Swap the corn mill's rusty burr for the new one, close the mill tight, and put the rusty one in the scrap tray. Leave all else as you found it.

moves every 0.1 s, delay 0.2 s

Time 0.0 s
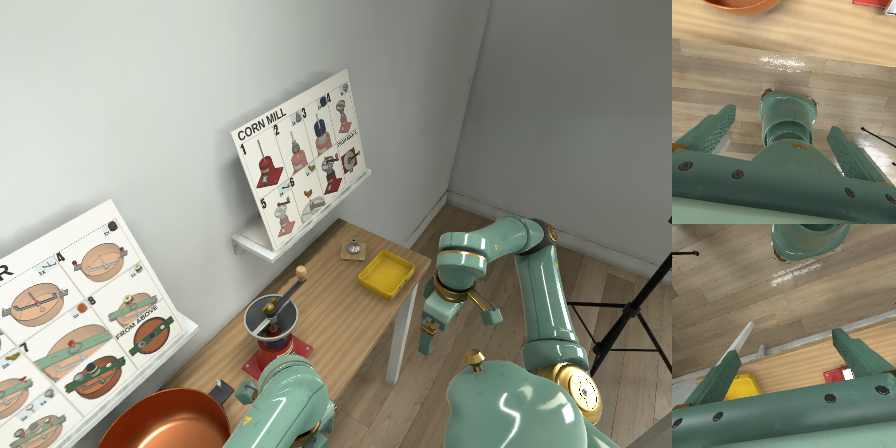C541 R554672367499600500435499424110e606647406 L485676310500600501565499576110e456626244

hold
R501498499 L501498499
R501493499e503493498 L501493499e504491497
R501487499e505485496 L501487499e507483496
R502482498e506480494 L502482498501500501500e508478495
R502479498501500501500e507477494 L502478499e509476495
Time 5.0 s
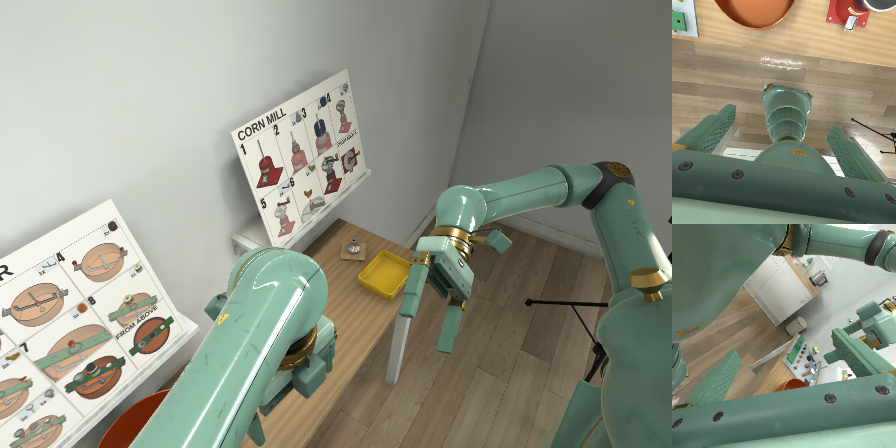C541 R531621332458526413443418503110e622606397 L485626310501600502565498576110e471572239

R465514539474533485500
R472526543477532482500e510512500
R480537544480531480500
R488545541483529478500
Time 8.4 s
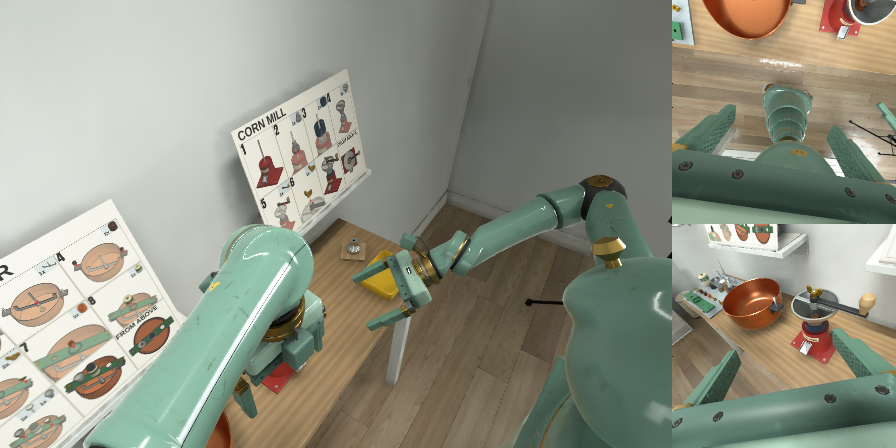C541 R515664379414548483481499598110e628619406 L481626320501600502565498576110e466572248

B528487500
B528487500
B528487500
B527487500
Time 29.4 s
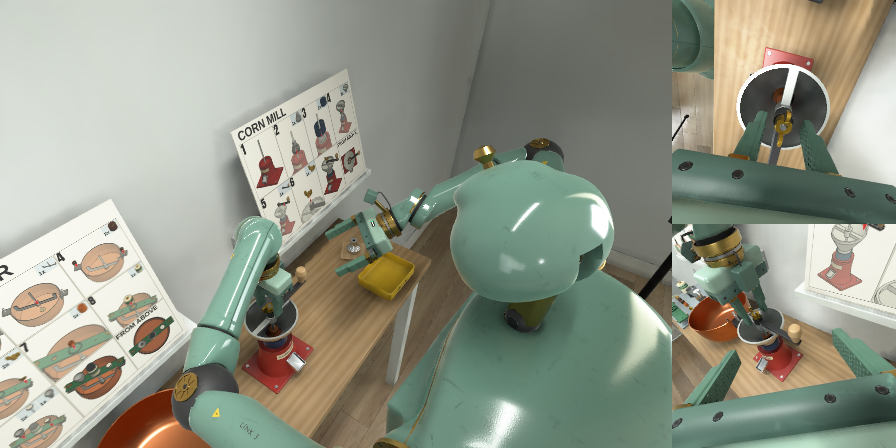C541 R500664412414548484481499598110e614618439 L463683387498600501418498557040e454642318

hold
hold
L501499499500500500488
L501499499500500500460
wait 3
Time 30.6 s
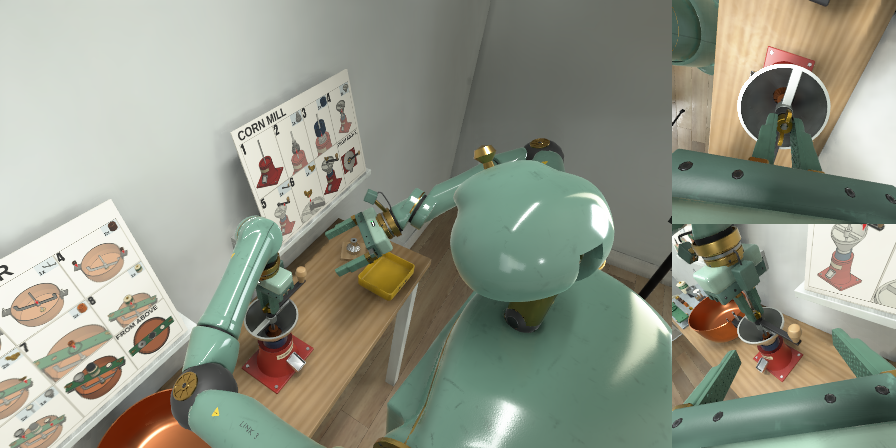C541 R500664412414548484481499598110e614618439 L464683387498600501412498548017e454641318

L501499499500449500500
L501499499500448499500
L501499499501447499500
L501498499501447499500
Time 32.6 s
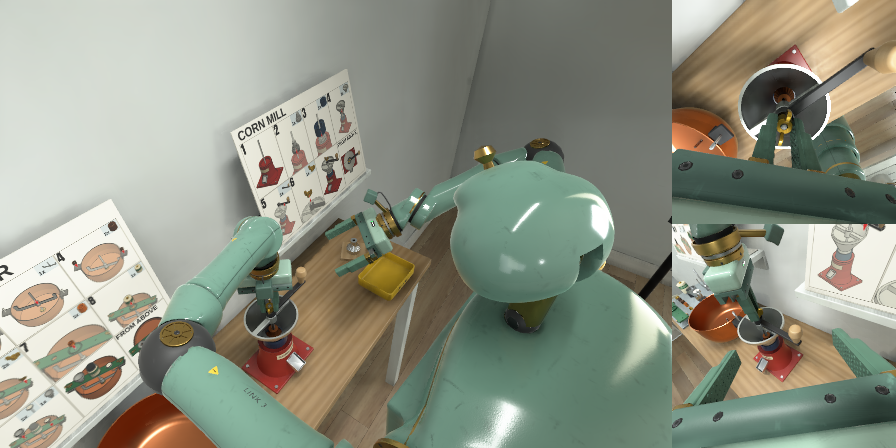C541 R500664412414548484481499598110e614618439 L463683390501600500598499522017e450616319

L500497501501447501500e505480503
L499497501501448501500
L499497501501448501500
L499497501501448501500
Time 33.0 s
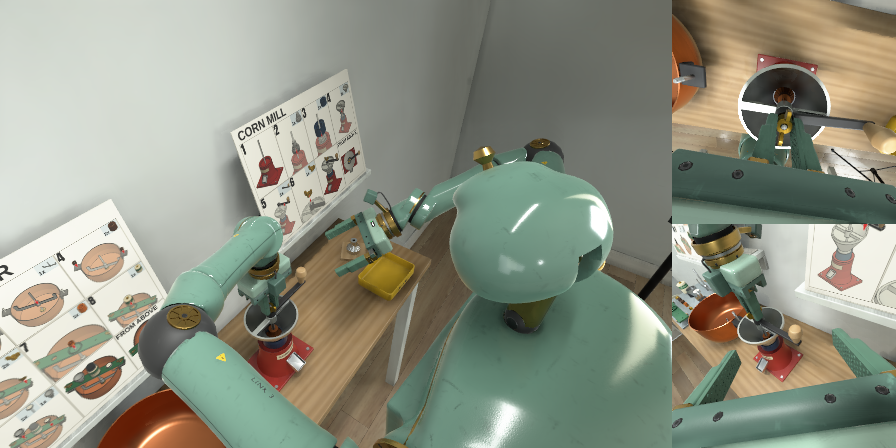C541 R500664412414548484481499598110e614619439 L463683389500600501553499585017e452609320

L499496500501448501500
L499496500501447501500
L499496500501447501500
L499496500501450501500e511482505
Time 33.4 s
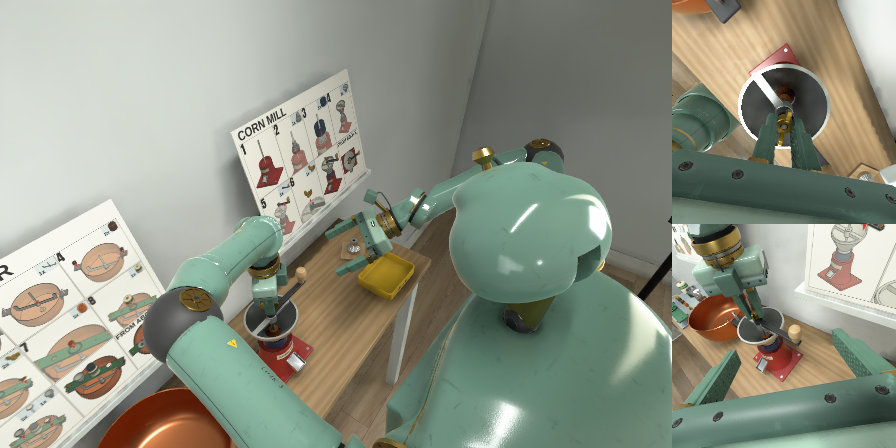C541 R500664412414548484481499598110e614619439 L463683388499600501477499597017e455603321

L499496499500461501500
L500495499500474501500e512483505
L499495499500487501500
L499495499500496501500
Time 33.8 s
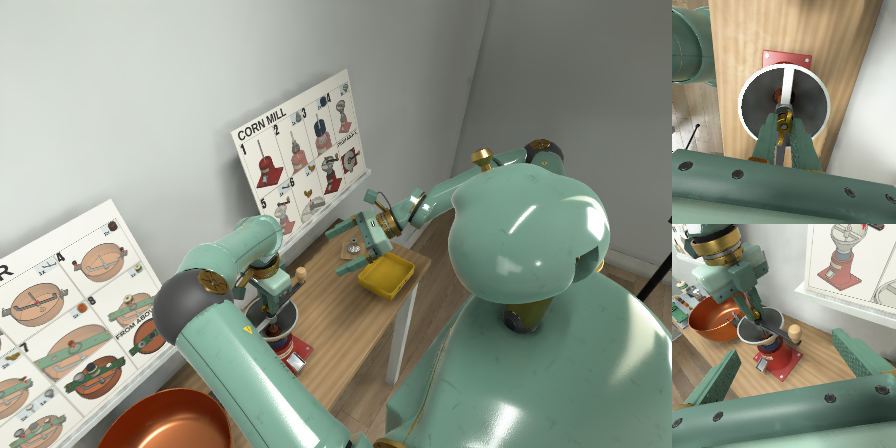C541 R500664412414548484481500598110e614619439 L463683387499600500422499562017e458597323

hold
hold
L499496499500500501540
L499497499500502501540
L499498498500510501540e500498499
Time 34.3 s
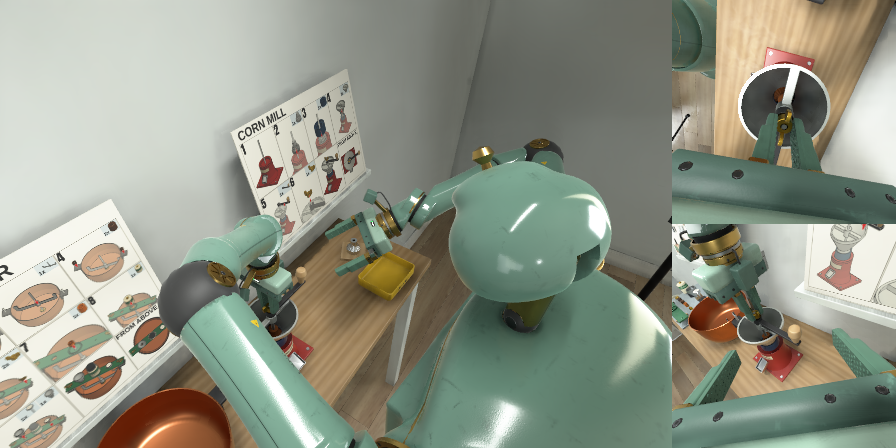C541 R500664412414548484481500598110e614619439 L463683387499600500417499556017e460595324

L501501498500520500500
L501501500500534500500
L501501500500546500500
L501500499500552500500e486520493
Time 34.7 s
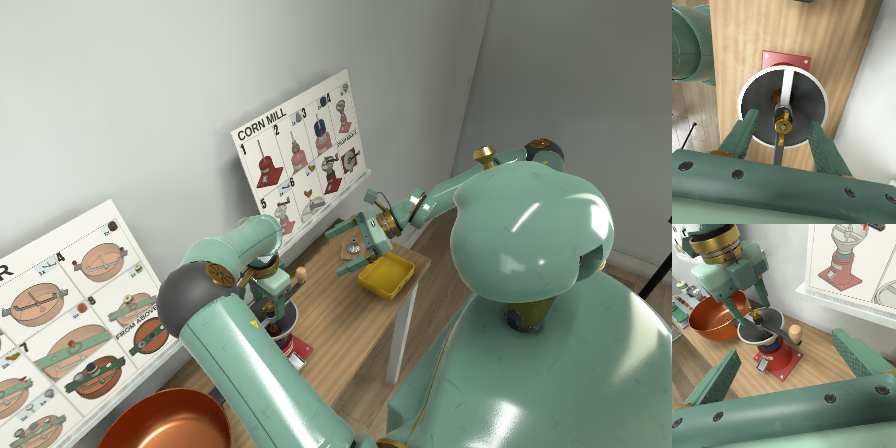C541 R500664412414548484481499598110e614618439 L463682387498600501426498568060e460595324

L500499499500553500500
L500500500500552501500
L500500500500552501500
L501500500499552500500
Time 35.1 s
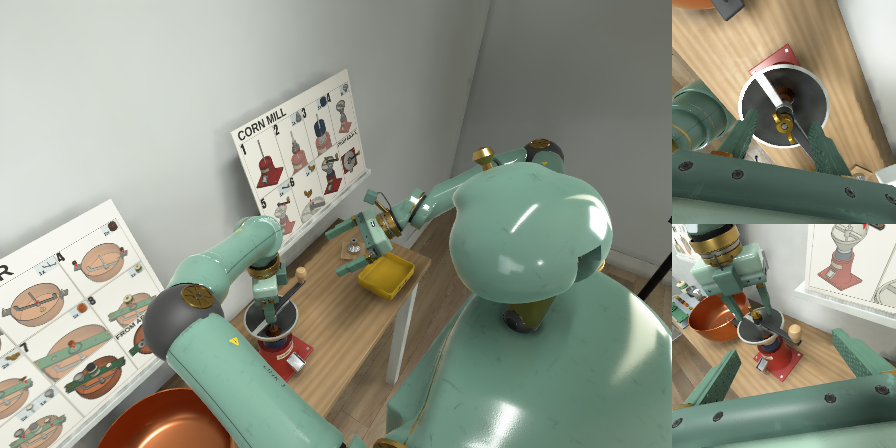C541 R500664412414548484481499598110e614619439 L462682388499600502492498600060e454602321

L501500500499552500500
L500500500500552500500
L500500499500552500500
L500500499500552501500
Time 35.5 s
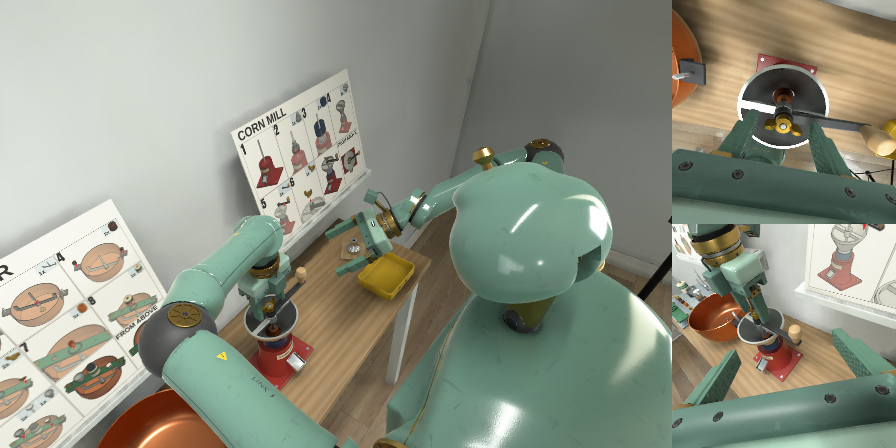C541 R500664412414548484481499598110e614619439 L463682390500600501566499575060e452610320

L500500500500552501500
L500500500500552500500
L501500499500552500500
L500500499500552501500
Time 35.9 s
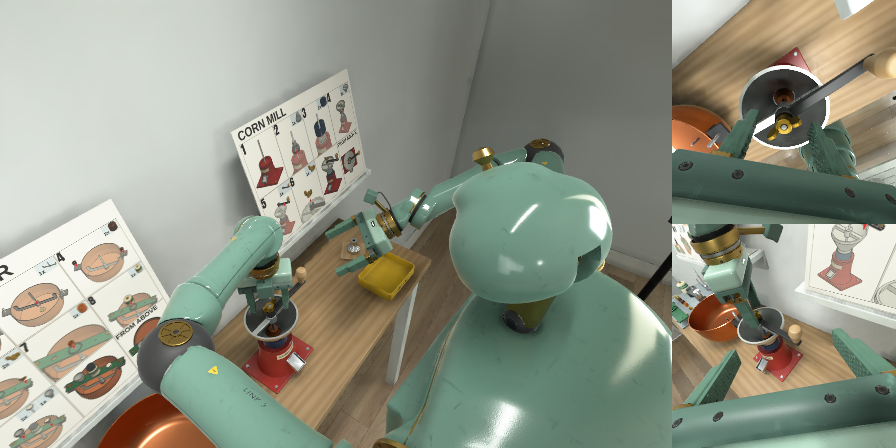C541 R500664412414548484481499598110e614619439 L464682391501600501600499506060e450616318

L500499500500552501500
L501499500500552500500
L501500500499552500500
L500500500500552501500
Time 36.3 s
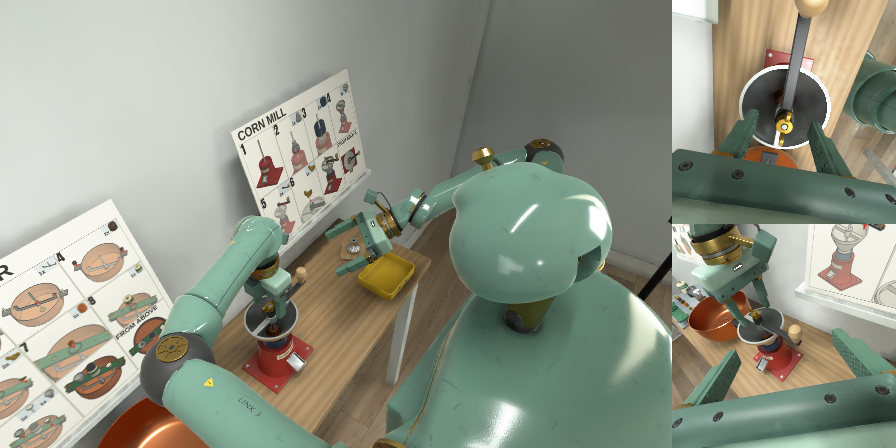C541 R500664412414548484481499598110e614619439 L465682390501600500575500433060e449622318

L501500500500552501500
L501500499500552500500
L500500499500552500500
L499499500500552500500
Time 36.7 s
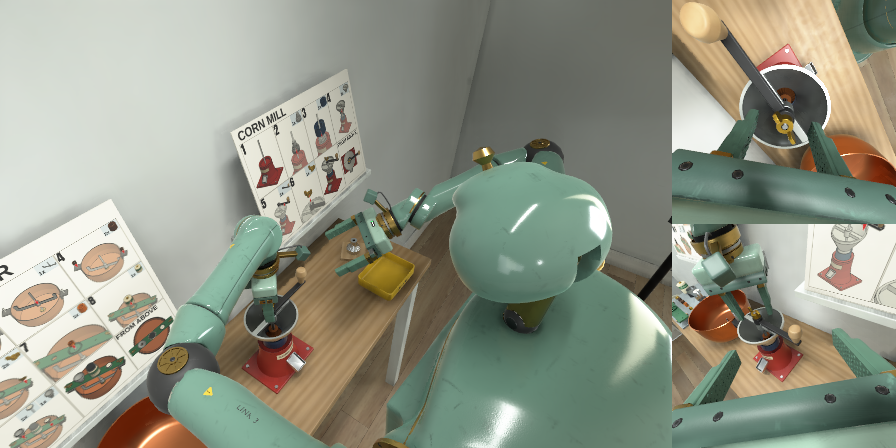C541 R500664412414548484481499598110e614619439 L466683389500600499505499400060e450628318

L500499500500552500500
L501500500500552501500
L500500500500552501500
L500500499500552500500
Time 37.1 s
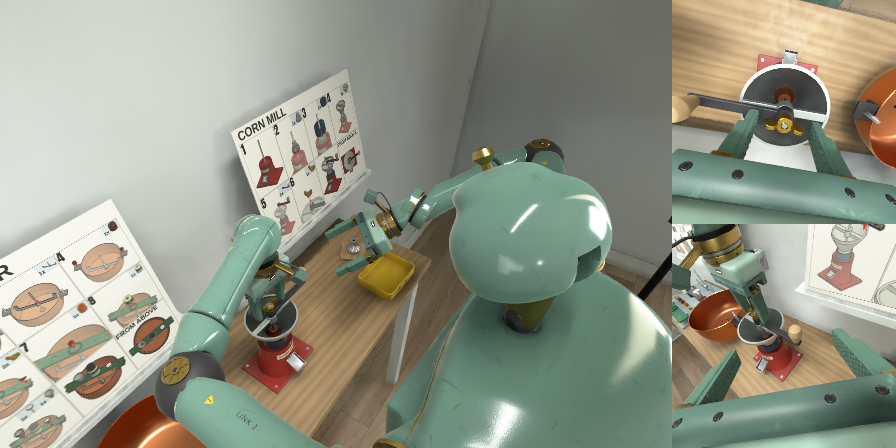C541 R500664412414548484481499598110e614619439 L466682388500600499432499426060e451633318

L500500499500553500500
L501499500500553500500
L501499500500550500480
L500500500500539500500
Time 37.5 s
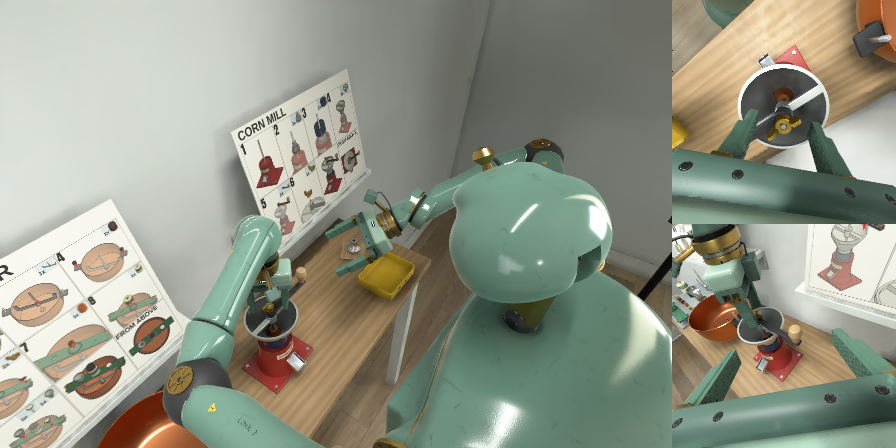C541 R500664412414548484481499598110e614619439 L464683387499600500400499497060e452638318

L500501499500526501500
L500500499500513501500
L501499499500504500500
hold
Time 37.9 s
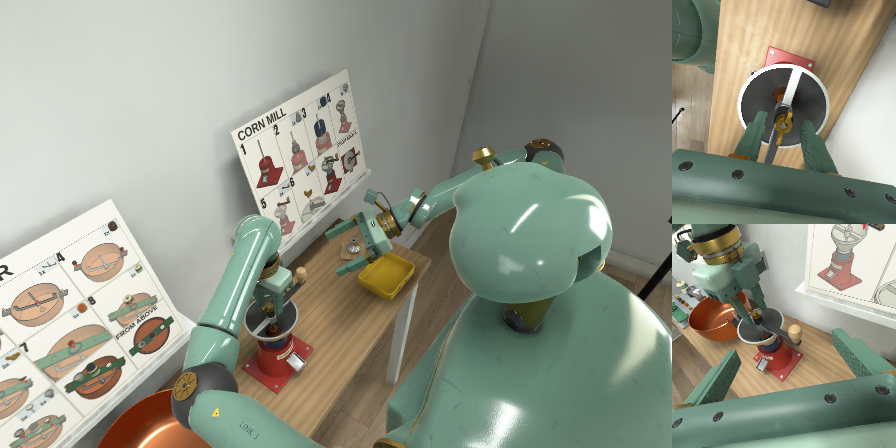C541 R500664412414548484481499598110e614619439 L463683387498600500416498553040e454642318

L500500500500500500460
hold
hold
hold
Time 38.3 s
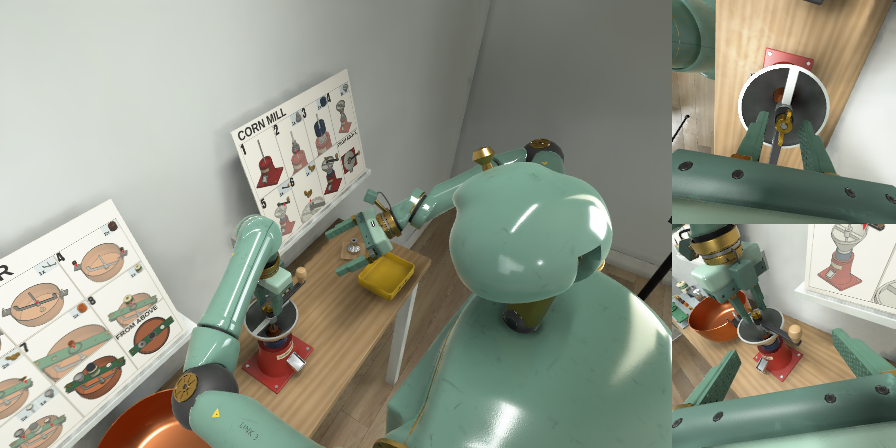C541 R500664412414548484481499598110e614619439 L463683387498600500418498557021e454642318

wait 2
L500500500500490500500
L500500500500479500500
L500499500500466500500
L500499500500454500500
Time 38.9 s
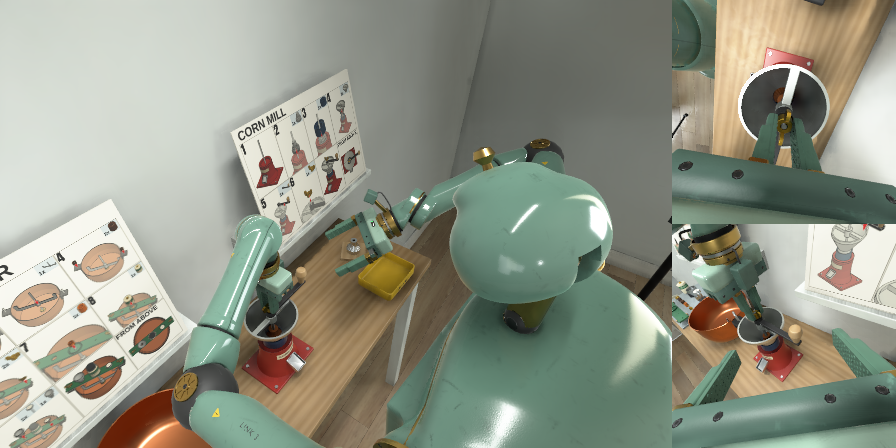C541 R500664412414548484481499598110e614619439 L463683387498600500415498552017e454642318

L500499500501448500500
L500499500501448500500
L500499500500448500500
L500499500501448500500
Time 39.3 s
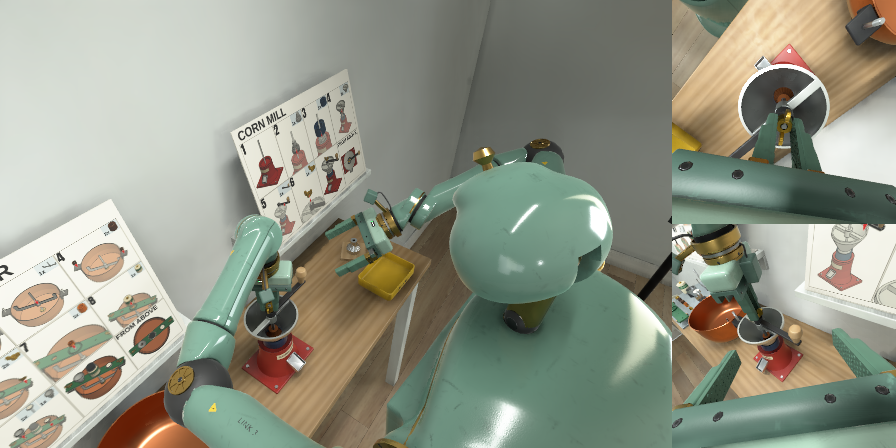C541 R500664412414548484481499598110e614619439 L465682387498600500400498491017e452638318

L500499500501448500500
L500499500501448500500
L500498500501447500500
L500498500501447500500
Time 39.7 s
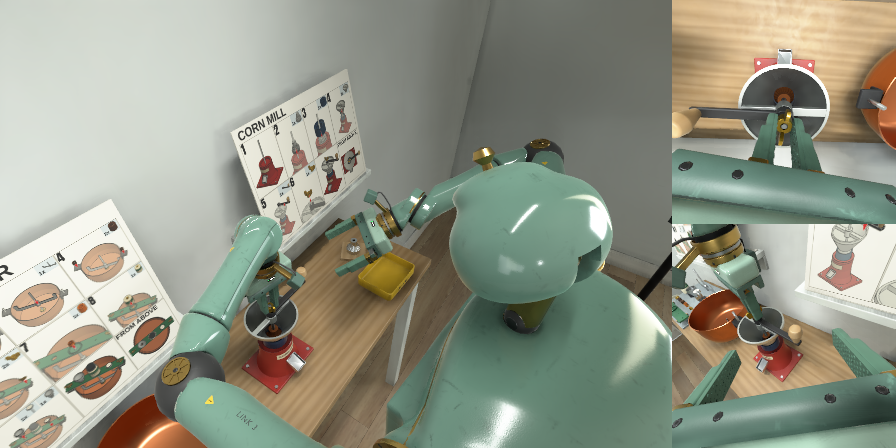C541 R500664412414548484481499598110e614619439 L466682388499600499436499423017e451632318

L500498500501448500500
L500498500501448500500
L500497500501448500500
L500497500501448500500
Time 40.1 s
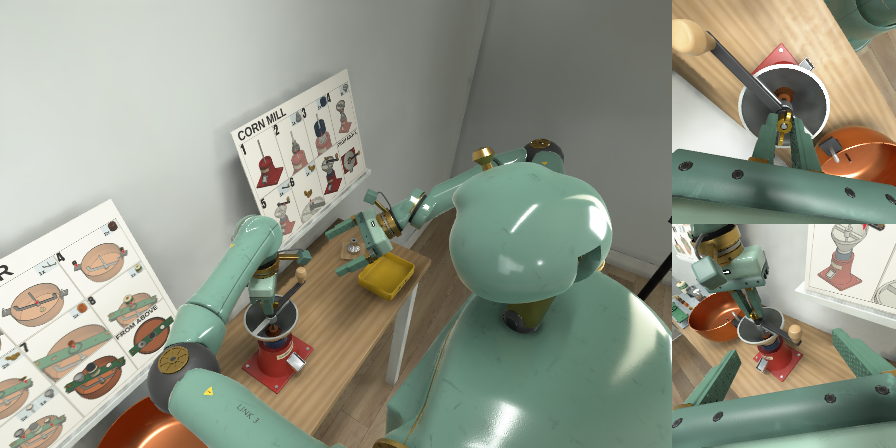C541 R500664412414548484481499598110e614619439 L466682389500600499510499401017e450627318

L501497500501447500500
L500497500501447500500
L500497500501448500500
L500497500501448501500
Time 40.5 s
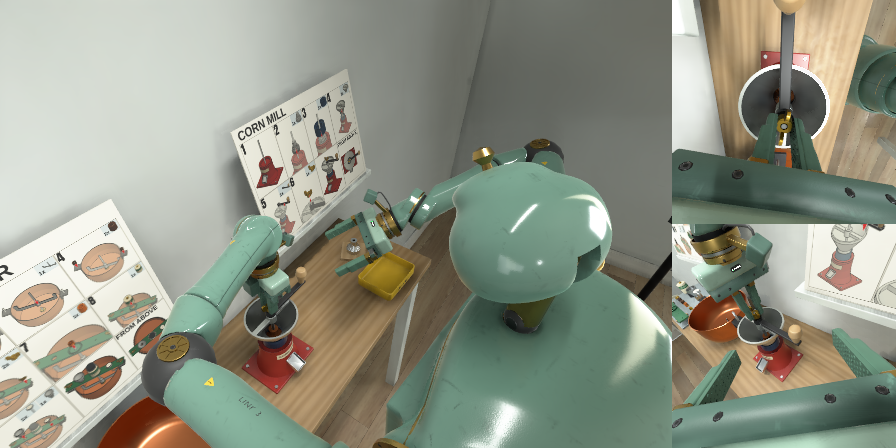C541 R500664412414548484481499598110e614619439 L465682390501600499578499438017e450621318

L500497500501447501500
L500497500501448500500
L500497500501448500500
L499497500501447501500
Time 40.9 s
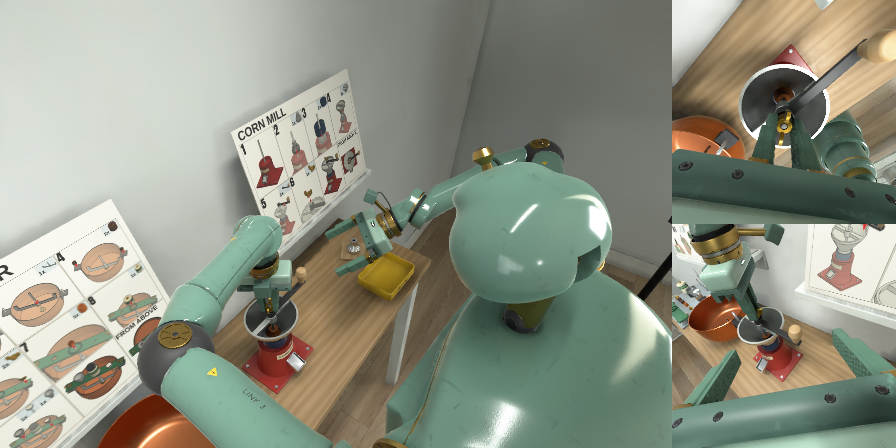C541 R500664412414548484481499598110e614619439 L464682390501600500599499512017e450616318

L499496500501448501500e505481503
L499496500501448500500
L499496500500447500500
L500497500500448501500
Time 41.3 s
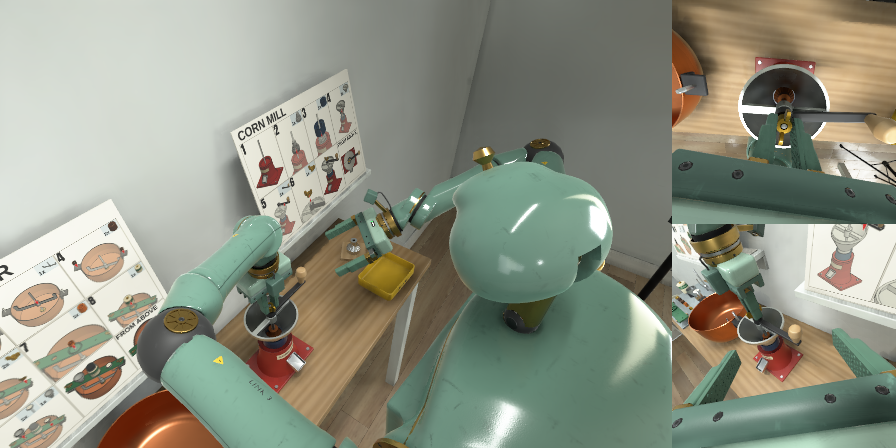C541 R500664412414548484481499598110e614618439 L462682389500600501561499579017e452609319

L500496500500448501500
L499496500500448500500e510481505
L499496500500447501500
L499496499500449501500
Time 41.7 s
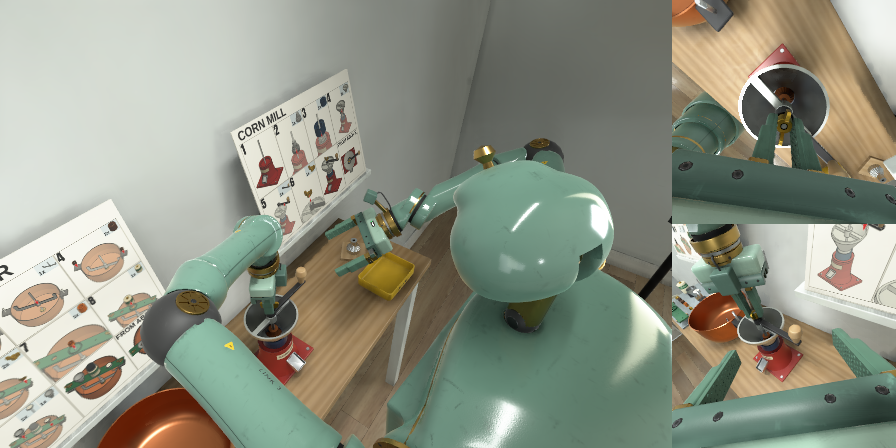C541 R500664412414548484481499598110e614618439 L462682388500600501487499599017e454603321

L500496499500461500500
L500496499500474500500e511485505
L500496499500486501500
hold
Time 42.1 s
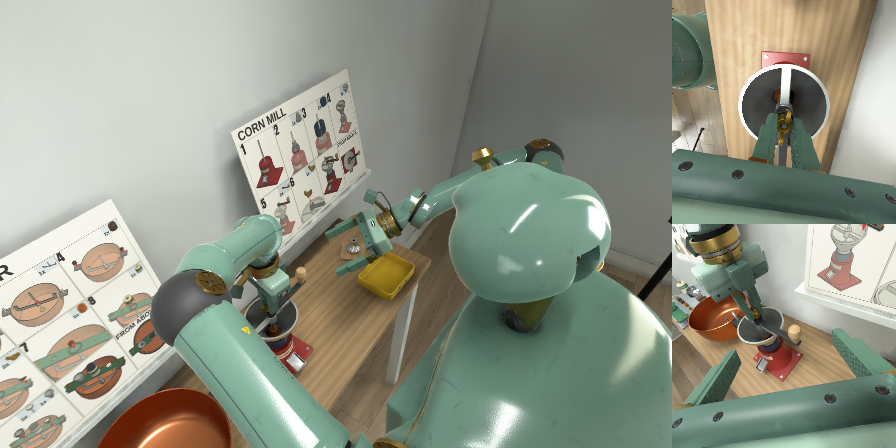C541 R500664412414548484481499598110e614619439 L463682387499600500425499566017e458597323

hold
hold
L500497499500501500540
L500499499500502500540
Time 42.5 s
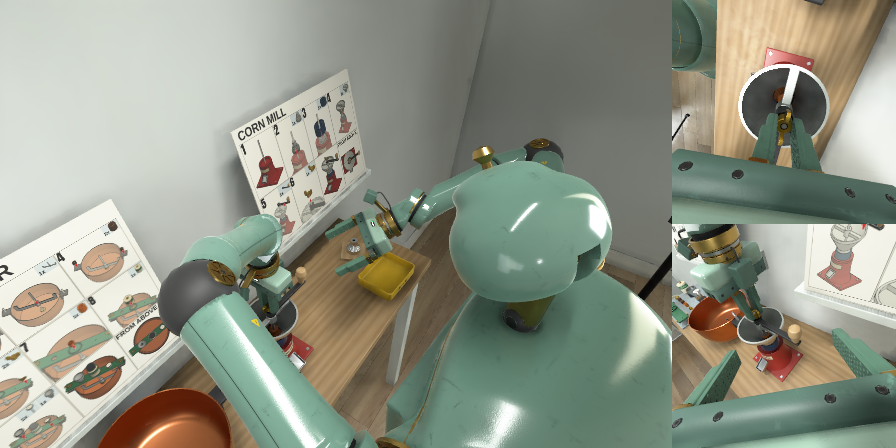C541 R500664412414548484481500598110e614619439 L463682387499600500417499556017e461594324

L500499499500509501540
L501501499500520501511
L501501500500534500500
L500500500500546500500e491512496
